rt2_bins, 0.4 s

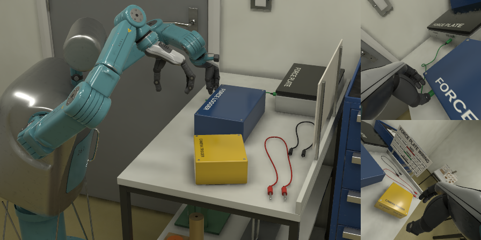R 530 -125 282, 4 -3 -100, 100 1 4, 68, tips 15 5 124, 21 88 126, 4 88 125. L 558 359 79, 11 -9 -99, -19 -98 7, 24, tips 15 -27 124, 21 -66 125, 4 -66 125. Base. Camera 902 -1639 929, -21 88 -43, 98 22 -2

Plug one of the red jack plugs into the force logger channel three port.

0 167 122 110 121 116 131 167 128 138 128 128 116 128 128 116 128 125 134 161 133 125 85 190 128 128 128 128 128 128 128 128 128 128 128 128
